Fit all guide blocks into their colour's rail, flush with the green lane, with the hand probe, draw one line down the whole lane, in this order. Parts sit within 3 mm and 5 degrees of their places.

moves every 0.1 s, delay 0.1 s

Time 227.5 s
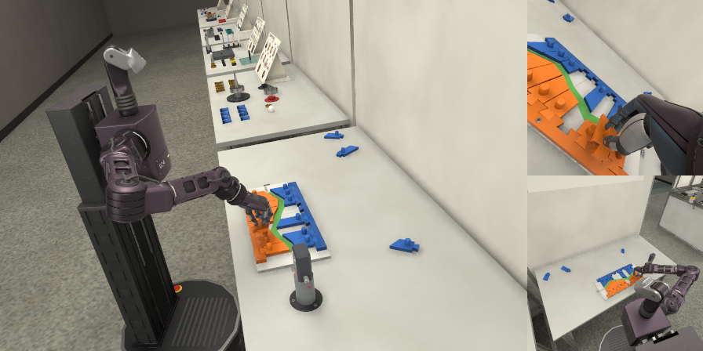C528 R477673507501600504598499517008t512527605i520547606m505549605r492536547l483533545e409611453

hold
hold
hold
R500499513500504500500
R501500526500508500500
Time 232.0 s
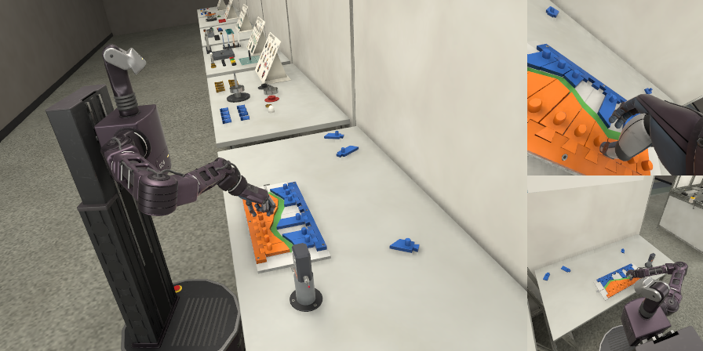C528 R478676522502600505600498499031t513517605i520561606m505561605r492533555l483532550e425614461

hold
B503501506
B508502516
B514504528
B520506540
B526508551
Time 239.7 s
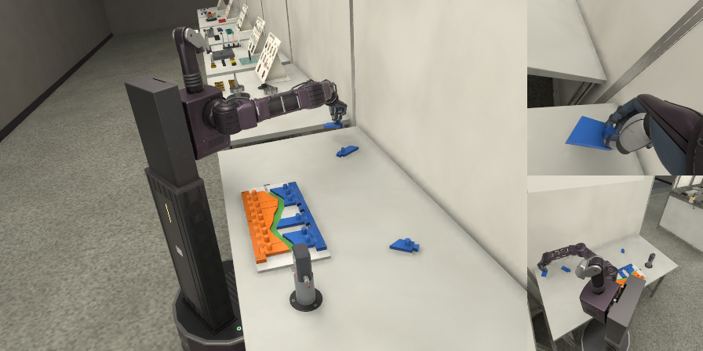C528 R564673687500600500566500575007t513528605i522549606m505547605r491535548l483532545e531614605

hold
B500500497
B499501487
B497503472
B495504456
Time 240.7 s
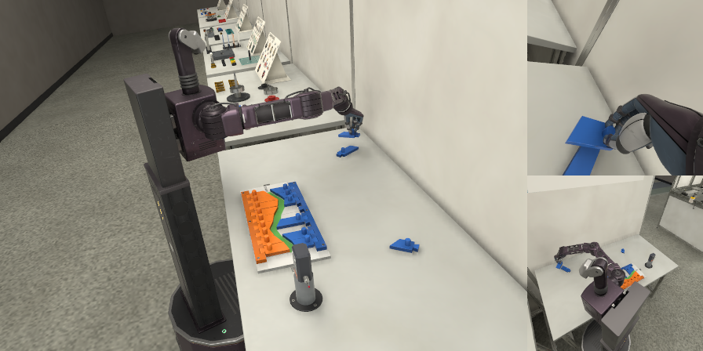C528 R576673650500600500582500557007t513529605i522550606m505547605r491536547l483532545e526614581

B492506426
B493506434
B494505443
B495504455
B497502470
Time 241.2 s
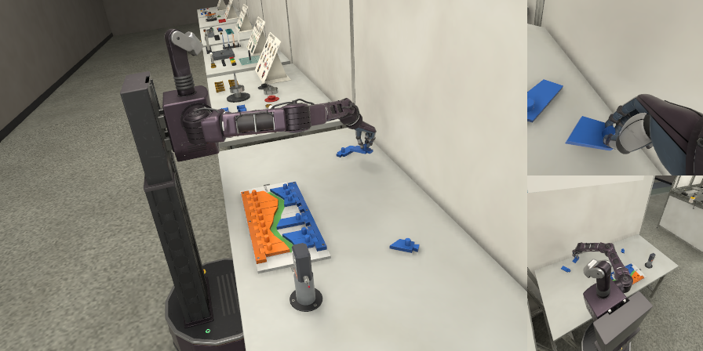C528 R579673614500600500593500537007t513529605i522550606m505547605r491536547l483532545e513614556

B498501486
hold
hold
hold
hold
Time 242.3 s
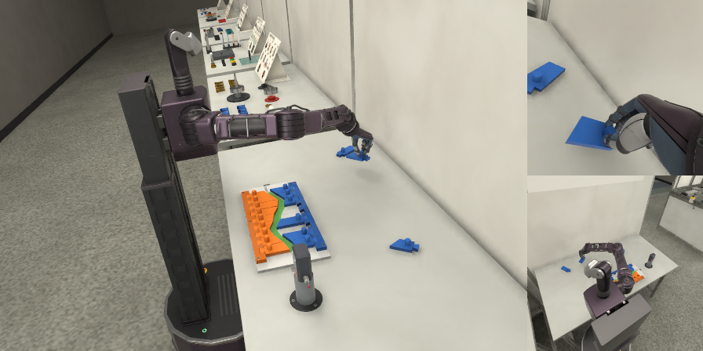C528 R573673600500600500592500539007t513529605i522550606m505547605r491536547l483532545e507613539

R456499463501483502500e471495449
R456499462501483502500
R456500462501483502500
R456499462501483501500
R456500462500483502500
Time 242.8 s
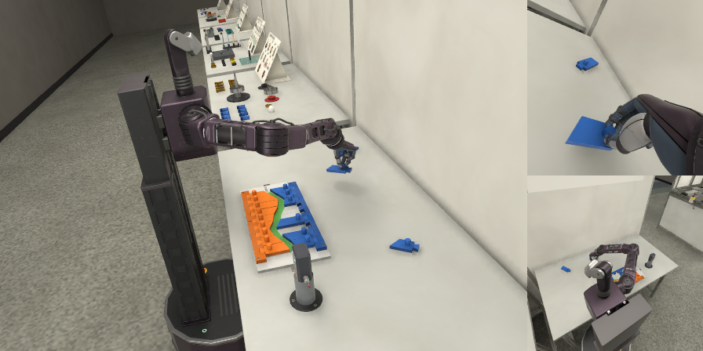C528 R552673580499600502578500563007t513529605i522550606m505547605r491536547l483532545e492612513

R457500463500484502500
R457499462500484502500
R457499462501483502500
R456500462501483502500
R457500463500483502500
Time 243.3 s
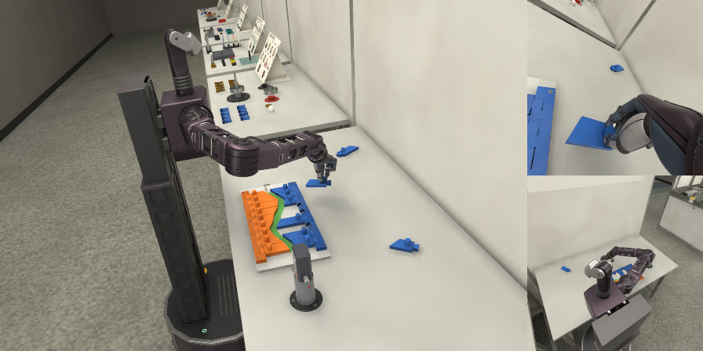C528 R529673559496600502554501584007t513529605i522550606m505547605r491536547l483532545e471614495

R458500463500484502500
R458501463500484502500
R461505466500485502500
R472512476500489502500
R486518488500494501500
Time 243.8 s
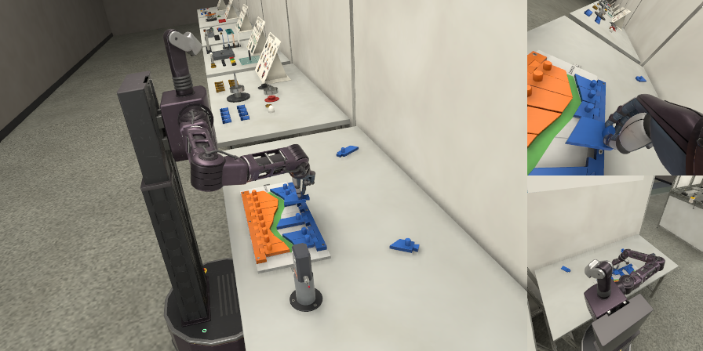C528 R510673541494600501532501595007t513529605i522550606m505547605r491536547l483532545e449616487

R496514497
R499506500
hold
hold
hold
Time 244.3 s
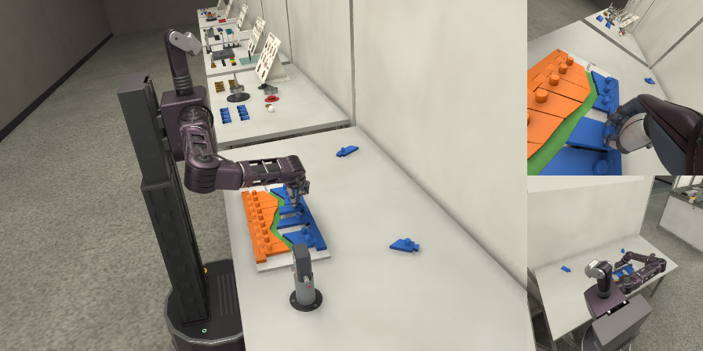C528 R505679536493600501525501597007t513529605i522550606m505547605r491536547l483532545e447617487

R500503501500499501500
R501506500
R501507500500499500500
R500506500
R499505501
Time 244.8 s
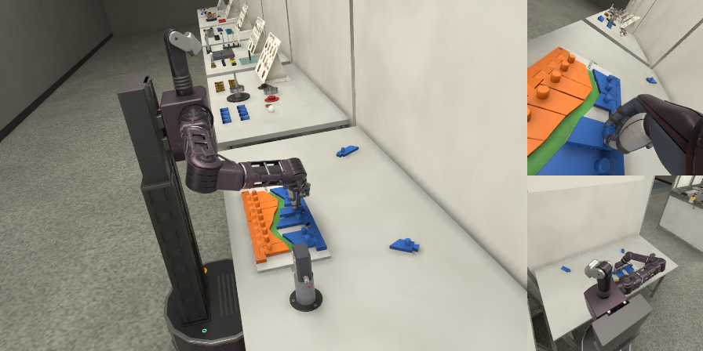C528 R505681536492600501523501597007t513529605i522550606m505547605r491536547l483532545e448617487

R500506501
R500507501
R500509501
hold
R501506499l500500501
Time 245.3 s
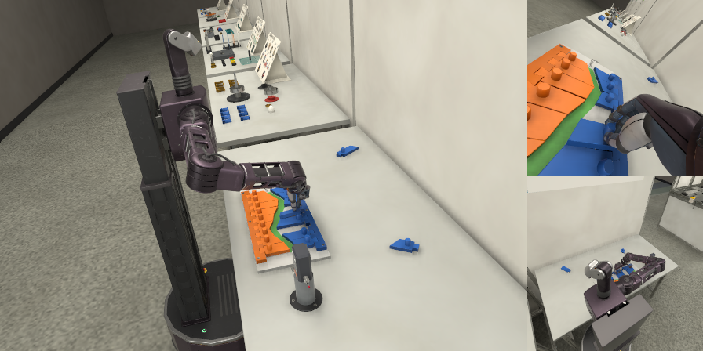C528 R505683536493600501523501597006t514532604i523553607m505547604r491536547l483532545e449617487

Rt500505499
Rt500504499m500496499
Ri498492498m500497499
R501502500
R501496500i497492498
R501489500
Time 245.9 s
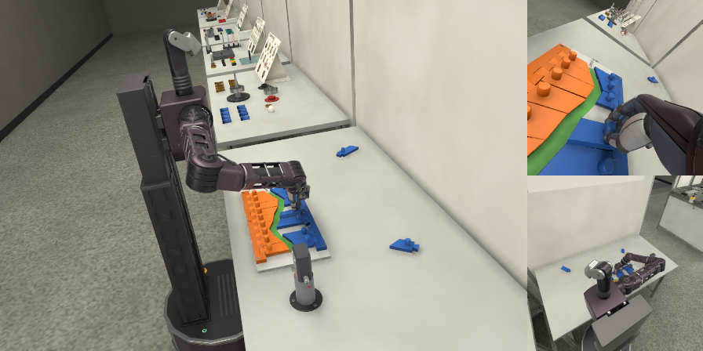C528 R505683536493600501523501597005t515532603i524553607m504547605r491536547l482532546e449617487

R500483501
R499484502t500506498
R499491501
hold
hold
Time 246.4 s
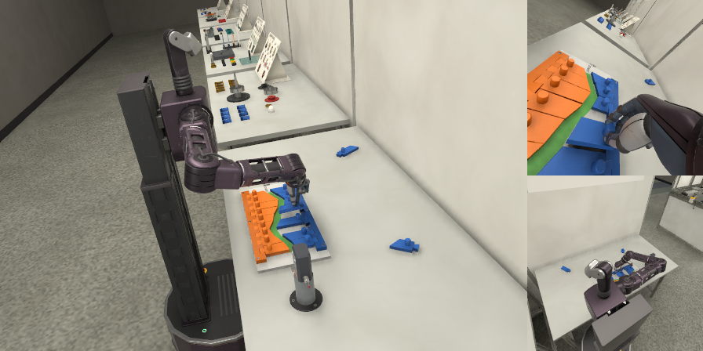C528 R505677536493600501523501597006t514531604i523553607m504546604r491536547l482532546e447616487

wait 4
R501500502
hold
hold
hold
R500501499504500501500
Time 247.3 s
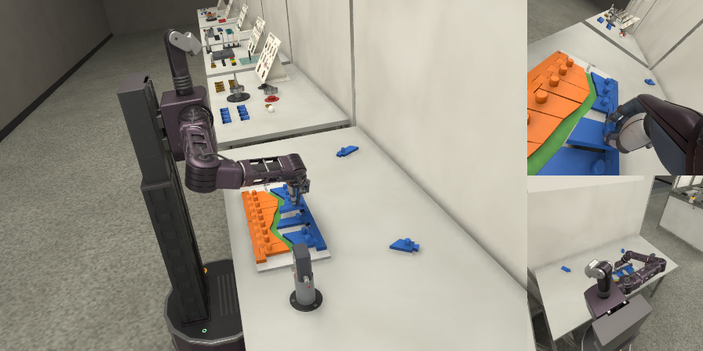C528 R505677536493600501523501597006t514531604i523553607m504546604r491536547l482532546e448616487

R500504498507500503500
R501506497509500504500
R502506498510500504500
R502505498510500504500
R501504499507500503500
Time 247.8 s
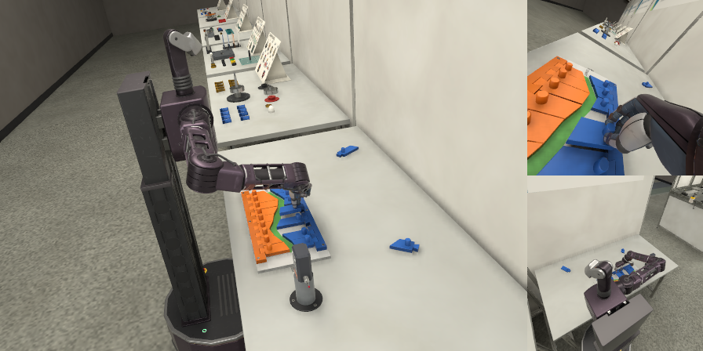C528 R506679535488598513524491597006t514531604i523553607m504546604r491536547l482532546e449617487

hold
R500500501501500500500
hold
hold
R499500501500501501500
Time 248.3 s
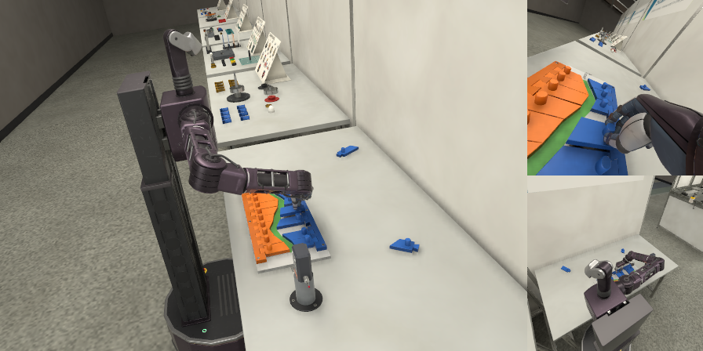C528 R506680535485597519524485596006t514531604i523553607m504546604r491536547l482532546e451617487

R499502501501501501500
R499503501
R500503501
R500502501
R499502501
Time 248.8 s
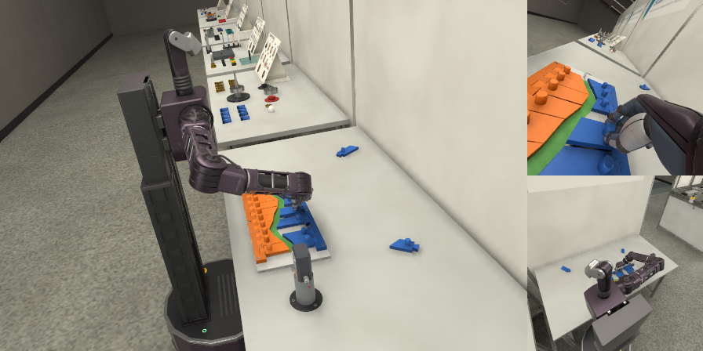C528 R506682535484597520525484596006t514531604i523553607m504546604r491536547l482532546e451617487

hold
R499500500
R500500500
R501500500
R501500501
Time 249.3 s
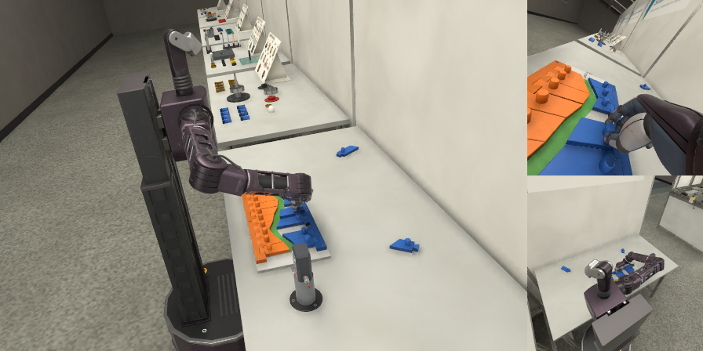C528 R505682535484597520525484596006t514531604i523553607m504546604r491536547l482532546e451618487

R500500502
R500501502
R499502501
R499503500
R500504501
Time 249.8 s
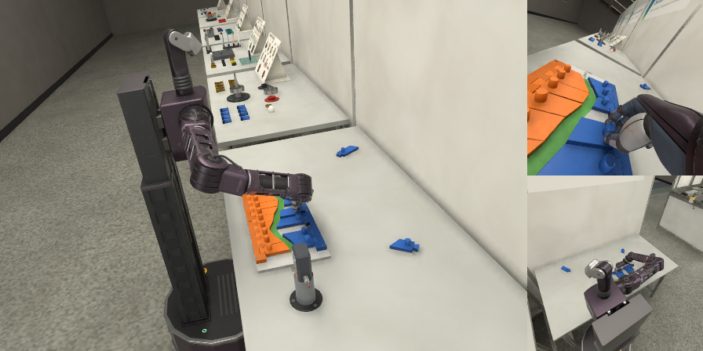C528 R506683535484597520525484596006t514531604i523553607m504546604r491536547l482532546e452618488

R500504501
R500504501
hold
hold
hold
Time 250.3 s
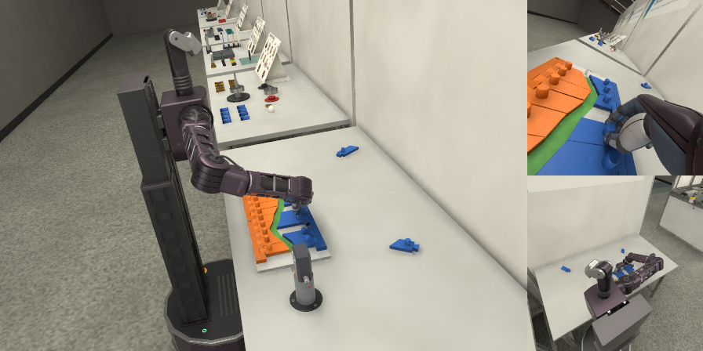C528 R506685535484597520525484596006t514531604i523553607m504546604r491536547l482532546e452618488

Rt500503499i499496499m500499500
Rt501500500i500499500m500499500
Rt500498500i500502500m500502500
Rt500496500i500504500m500505500
Rt499489500i500511499m500512500r500500501l500500501
Ri498510498m500515501r500499504l500500503
Rt499493500i497505498m501510501r500499503
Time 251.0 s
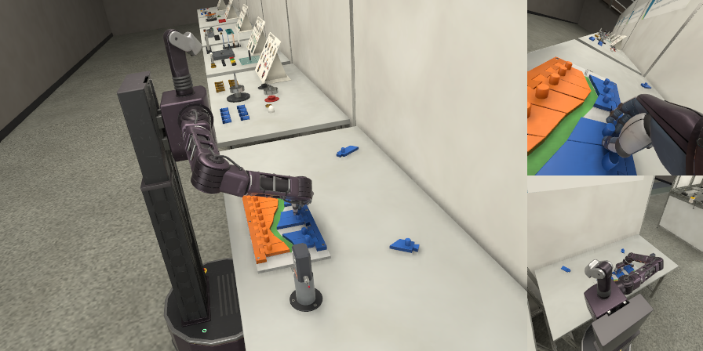C528 R506685535484597520525484596021t514523604i523560607m504554604r491536548l482532546e452618488

Rt498495500i497499499r500499505l500501502
Rt498495500m501500500r500499504l500501502
Rr500499504
Rt497494501r500500502
Rt497494501
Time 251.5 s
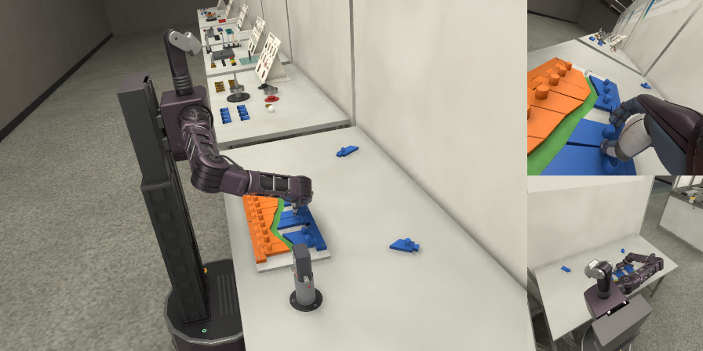C528 R506685535484597520525484596028t514520604i520561605m506561605r492534555l482533550e452618488

R501493502500501500500
R503480505500502500500t496494500
R509474516499506500500
R517479534498511499500t500501500
R524490547497516498500t502504500
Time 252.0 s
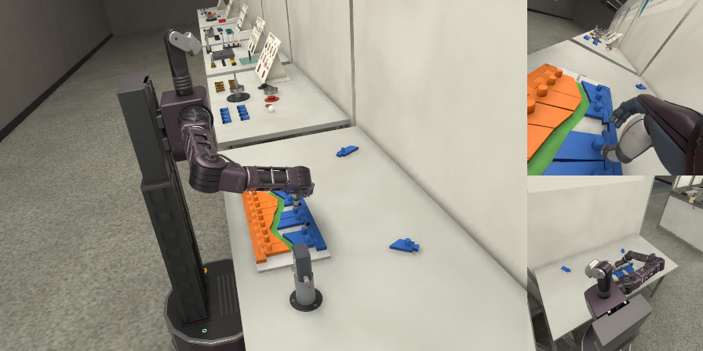C528 R508677539486597520531485594034t511514605i520561605m506561605r492534555l482533550e451617487

R527496551497518498500
R528498551497519498500
R528499553497519498500
R527500553497519499500e543496518
R527500553497519499500
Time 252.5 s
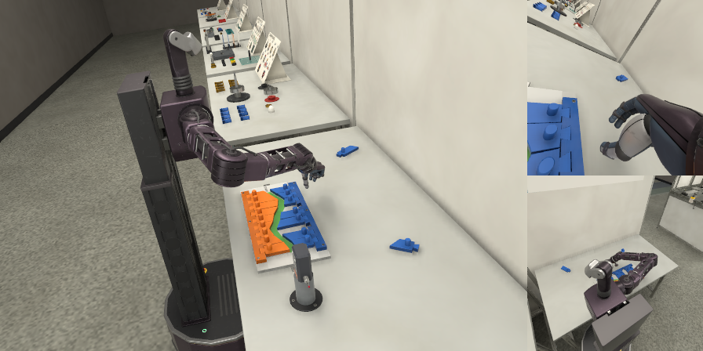C528 R522676564494598517558490581031t512518605i520561605m506561605r492534555l482533550e464618492

R527499553497519498500
R527499553497519498500
R528499553497519499500
R529500553496519499500
R528500553496519500500
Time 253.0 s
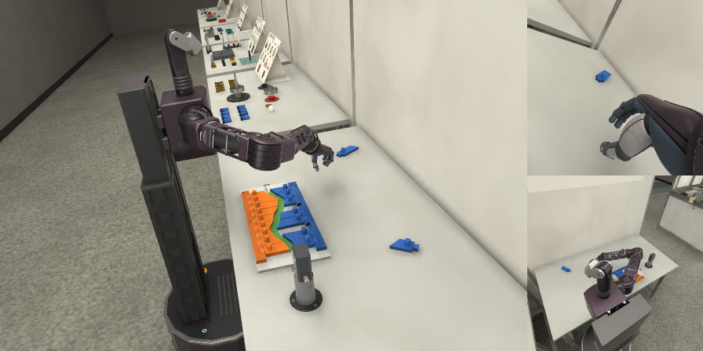C528 R535676591499599513581493559031t512518605i520561605m506561605r492534555l482533550e488618508

R527500552496519500500e538504556
R527500552496520500500e534503562
R528500552496520500500e529502567
R528500552496519500500e522503569
R528500552496519500500e516503574
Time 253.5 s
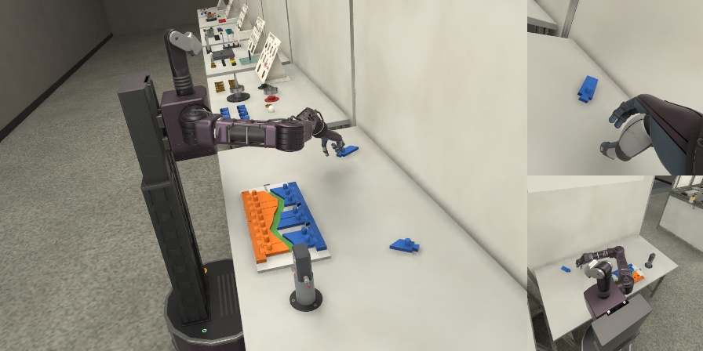C528 R549676617501600506596497529030t512518605i520561605m506561605r492534555l482533550e506621539

R527501551497519501500e509503576
R527504550497519501500
R522509541497515501500
R512516528498510500500
R505516513499505499500
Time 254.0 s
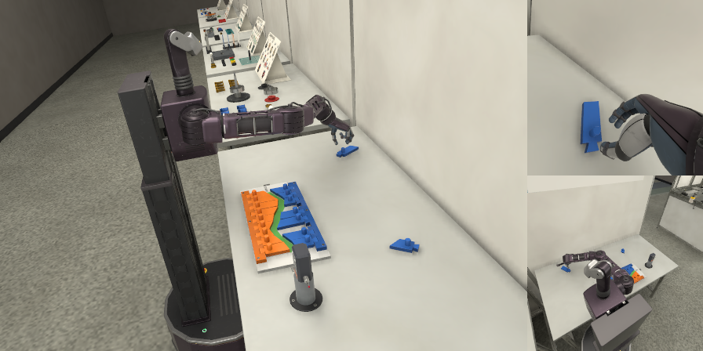C528 R561677639500600501600500502030t512518605i520561605m506561605r492534555l482533550e509623576

R502509504499502499500
hold
hold
R499500500
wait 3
R499500499
hold
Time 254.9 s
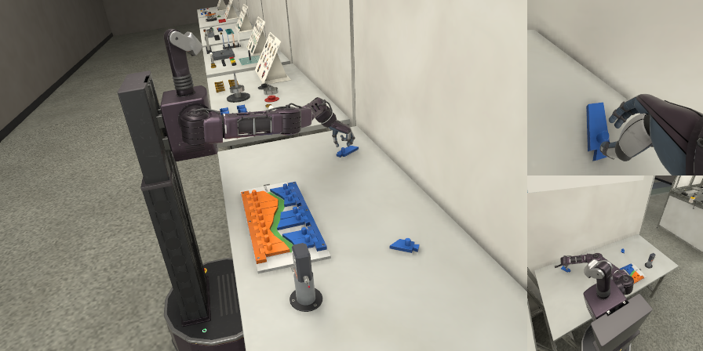C528 R563682642500600500600500498030t512518605i520561605m506561605r492534555l482533550e507626582

hold
hold
R499504501t500505500i500495500m500495500
R498509502
R498512501t500505500i500495500m500495500
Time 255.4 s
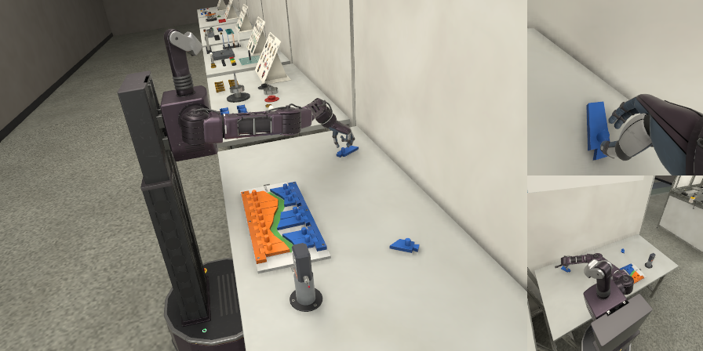C528 R563682642500600500600500498028t513519605i520560605m506559605r492534555l482533550e507626582

R499511501t500505500i500495500m500495500
R499507500t500504500i500495500m500495500
Rt500505500i500495500m500495500
Rt500505500i500495500m500495500
Rt500503500i500495500m500499500
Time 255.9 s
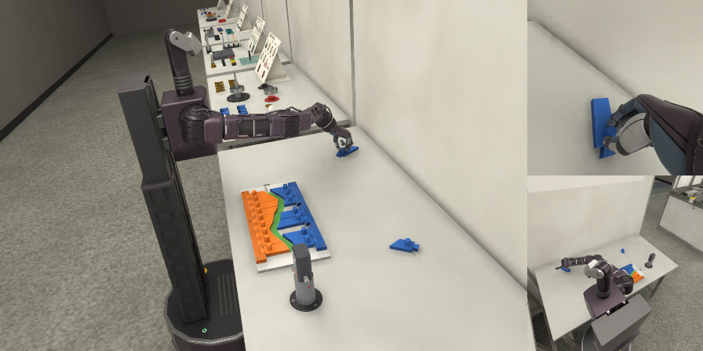C528 R562687642500600500600500498013t513526605i520552605m506551605r492534555l482533550e507629583

Rt500504499i499498499m500499499
Rt501509497i499497498m499496498r500500499l500500499
Rt501513495i499495497m499494497r500500497l501500498
Rt501510497i499495499m500495498
Rr500500498l501500498
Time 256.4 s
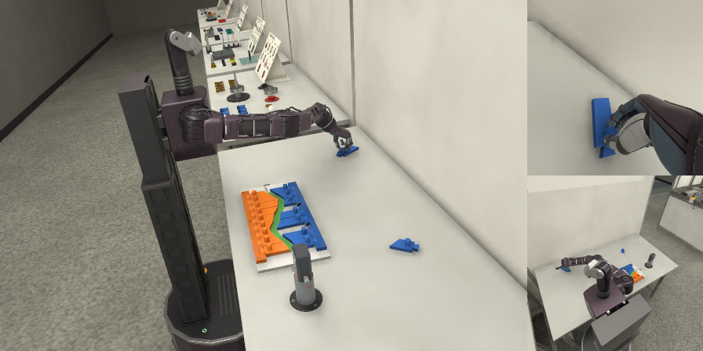C528 R562687642500600500600500498009t513529604i520550605m505550605r492534553l482533549e507629583

R499498501t501508497r500500498l501500498
R500491501i499495498r500500498
R500483500r500500498l500500498
R499474500
R499471500r500500498l500500498
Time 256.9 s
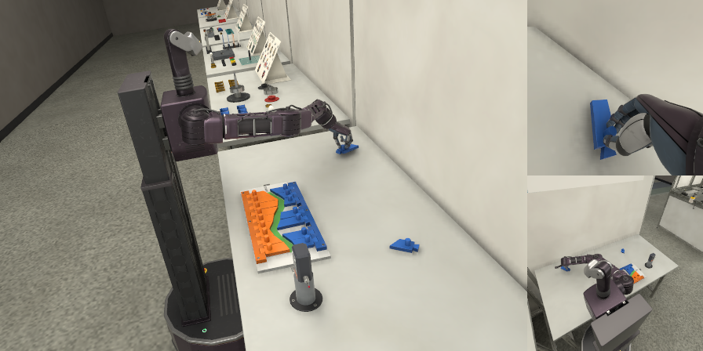C528 R563684642500600500600500498009t513528604i520550605m506550605r492534551l483533546e507627583

R499473500e503481497
R499480500t501511497i499494498m499495498r500501498l500501498e502486499
R499488501t501512497
Rt501513496i499493498m499494498
Rr499501499l500501499
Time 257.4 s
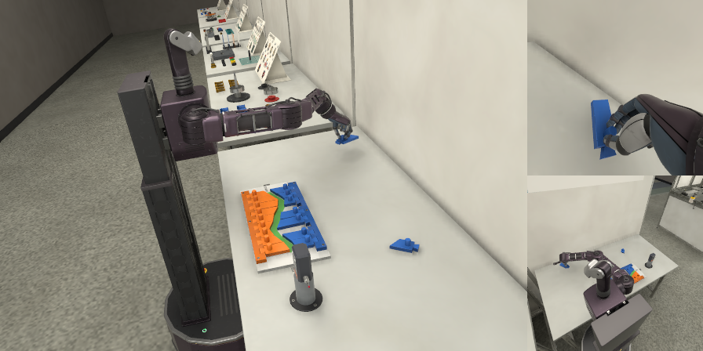C528 R563673642500600500600500498009t513529604i520550605m505550605r492535548l482534543e508621581

hold
hold
Rm500494497r500501500l501499502
hold
hold
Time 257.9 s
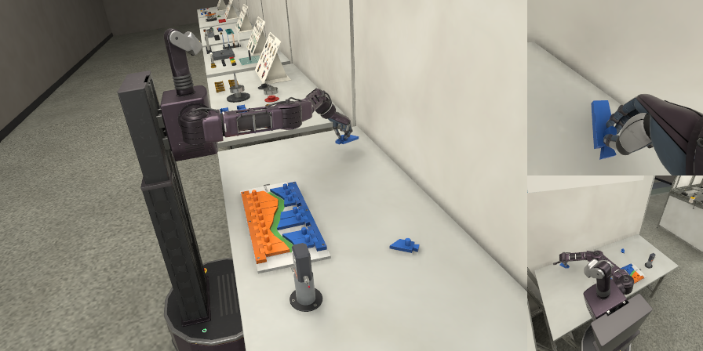C528 R563673642500600500600500498008t513529604i520550606m505550605r491535547l482534543e508621581

Rl501499501
R499499500
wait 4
B500497501
B499490505
B497479510
B496467516
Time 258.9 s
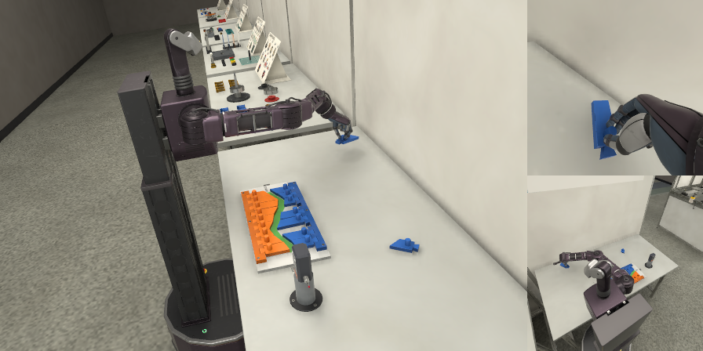C528 R563673642500600500600500498008t513529604i520550606m505549605r491536548l483533545e508621580

B495456521
B495448525
B494441528
B494436530
B494433532
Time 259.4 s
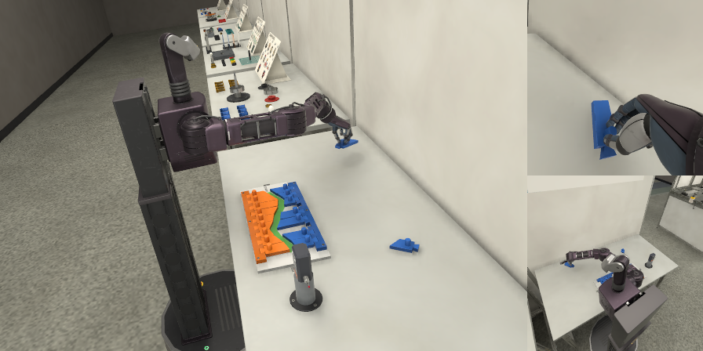C528 R560673630500600500600500506008t513529604i520550606m505549605r491536548l483533545e511620565

B494431533
B494434532
B494437530
B494443527
B495451524
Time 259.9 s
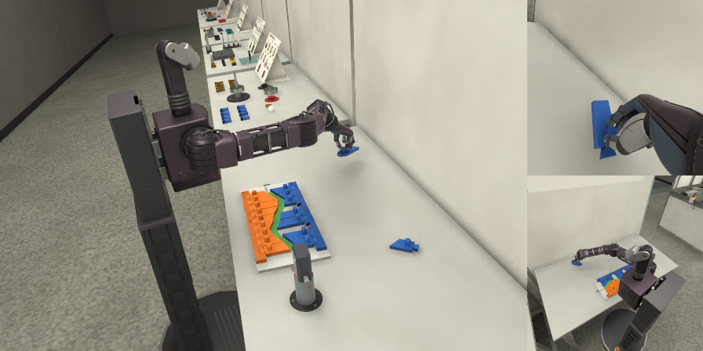C528 R559673612500600500599500517008t513529604i520550606m505549605r491536548l483533545e517621542

B496459520
B497469515
B497481509
hold
hold
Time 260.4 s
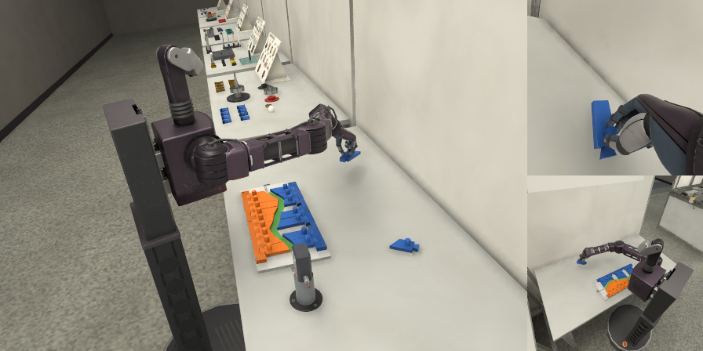C528 R559673602500600500597500523008t513529604i520550606m505549605r491536548l483533545e522621530

hold
hold
hold
hold
hold
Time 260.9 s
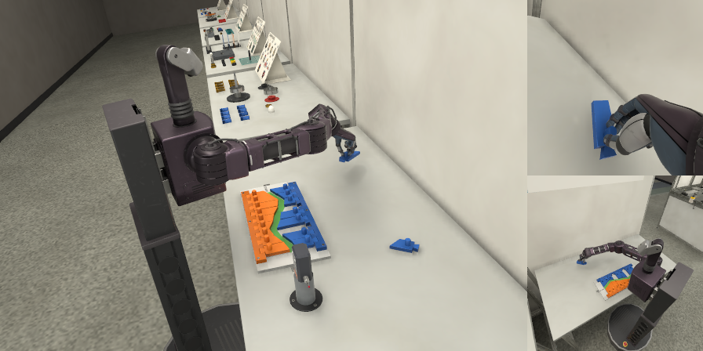C528 R559673602500600500597500524008t513529604i520550606m505549605r491536548l483533545e522621530

R498499499500499500500
R495499493500494500500
R491499486500489499500
R487499480501484499500
R484500476501481500500
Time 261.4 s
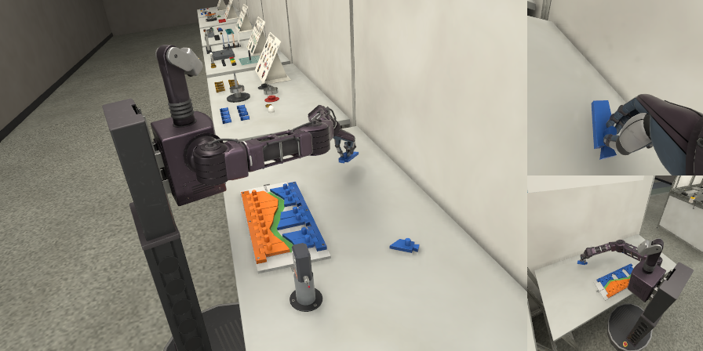C528 R557673600501600500595499531008t513529604i520550606m505549605r491536548l483533545e524620525

R484500475501480500500
R484500475500480500500
R484499475500480500500
R483499475500479501500e505496461
R483499475501479501500e503496461
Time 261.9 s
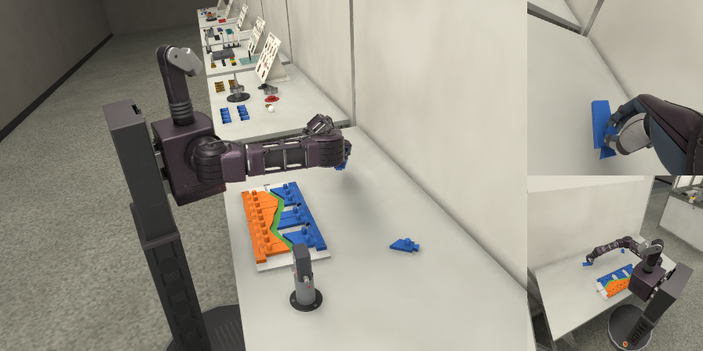C528 R550673587501600502579498561008t513529604i520550606m505549605r491536548l483533545e530620504

R484499475501479501500e501497462
R484500475501480500500e499498465
R484500475500480500500e498497468
R483500476500480500500e497495469
R484500476501479501500
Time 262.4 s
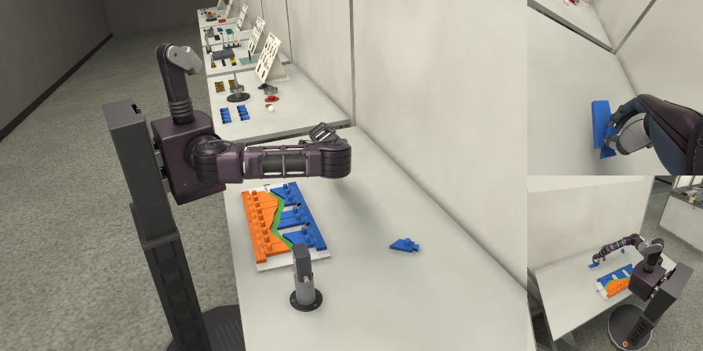C528 R542673574500600503553497585008t513529604i520550606m505549605r491536548l483533545e531618486

R485498476501479501500
R484499475501480501500
R484499476500480501500
R484500476500480501500
R484499476500480501500
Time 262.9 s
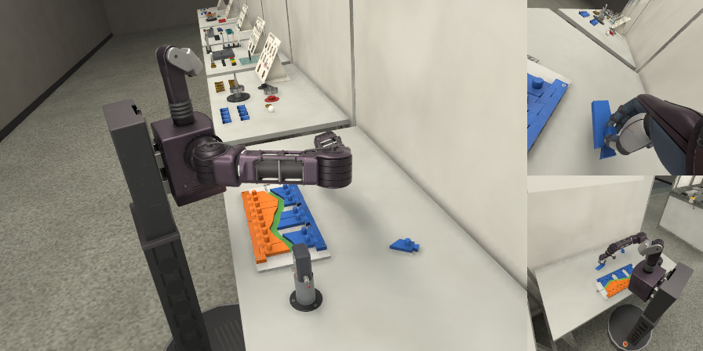C528 R535673562498600504520496598008t513529604i520550606m505549605r491536548l483533545e528617471

R484499476501480500500
R484499476501479501500
R485500476500479501500
R485500476500479501500
R484500476500479501500
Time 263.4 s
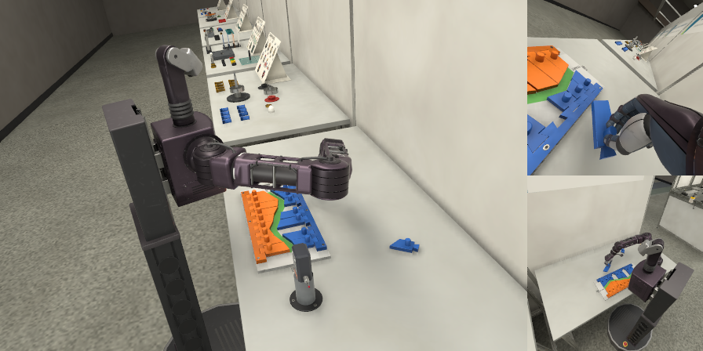C528 R528672550496600505488495599008t513529604i520550606m505549605r491536548l483533545e524617461

R484499475500479501500
R484499476500480501500e493499488
R484500476500480501500e493499488
R484500476500480501500
R484500476499480501500
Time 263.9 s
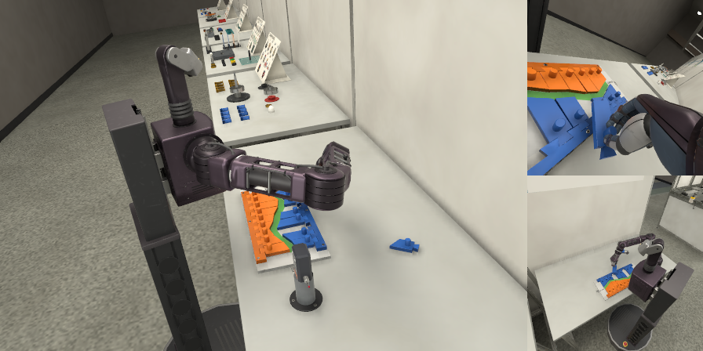C528 R520673536494600504450494587008t513529604i520550606m505549605r491536548l483533545e520619453

R484499476499479501500
R484500476499479501500
R485500476500480501500
R485501476500480501500
R485504478499481501500
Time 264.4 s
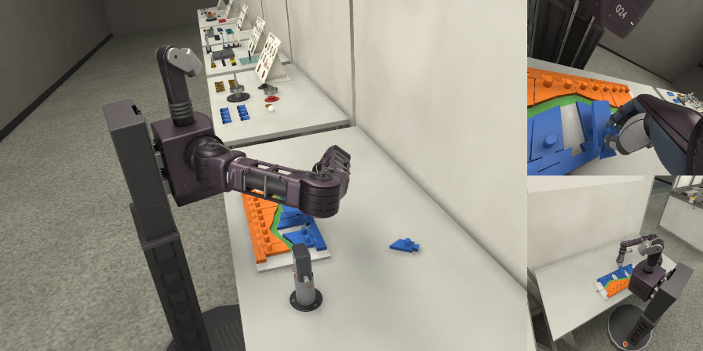C528 R512673523492600501423493564008t513529604i520550606m505549605r491536548l483533545e517620448

R489513485499486501500
R494519492499493501500
R498515498
hold
R499500501
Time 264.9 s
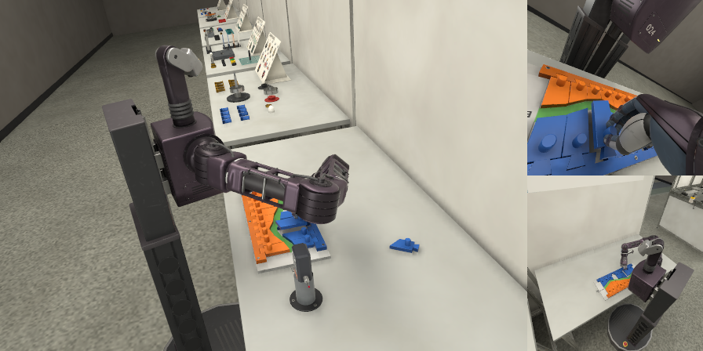C528 R508679516490599499412492547008t513529604i520550606m505549605r491536548l483533545e516622447

hold
hold
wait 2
R500499502
hold
hold
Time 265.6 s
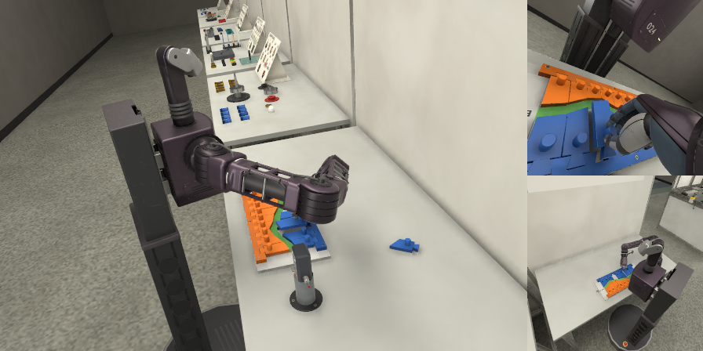C528 R508679516490600499412492548008t513529604i520550606m505549605r491536548l483533545e516622447

hold
R499503500500499500500
R499506500499499500500
R499507500
R499506501
R499506501e501498501
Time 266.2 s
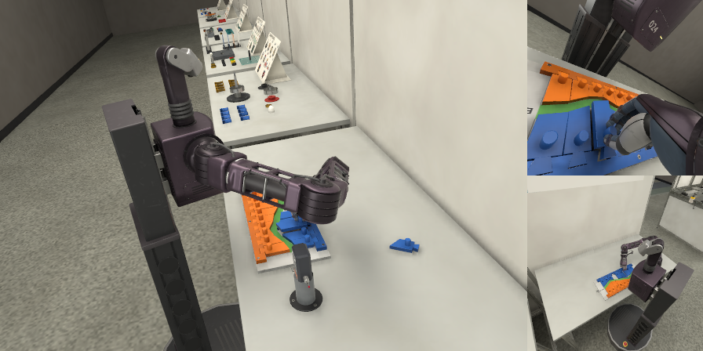C528 R508680516490599498412492547008t513529604i520550606m505549605r491536548l483533545e517623448

R499506501
R500507501
R499508501
R499507501
hold
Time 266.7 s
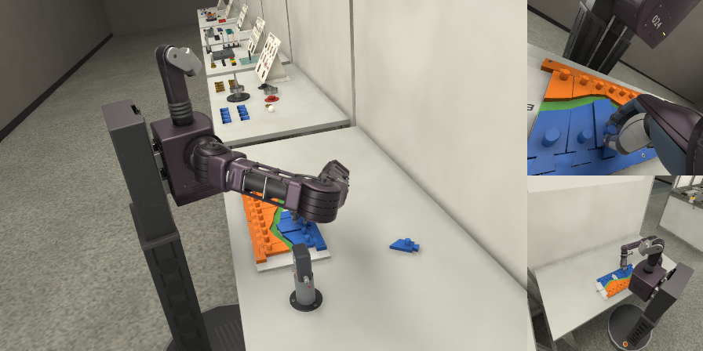C528 R508683516490599498412492547008t514528604i520550605m505548604r491536548l483533545e517623449

Rt500511496m500498499l500499501
hold
Rt500511497
R500501501
R500495501
R499489502m500497500
R499483501
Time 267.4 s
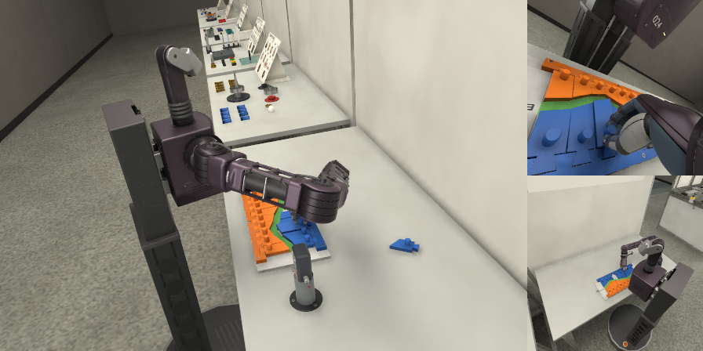C528 R508683516490599498412492547009t514528604i520550606m505549604r491536547l482532545e517623448

R499484500
hold
R499497501
hold
hold
R499503501497502499500
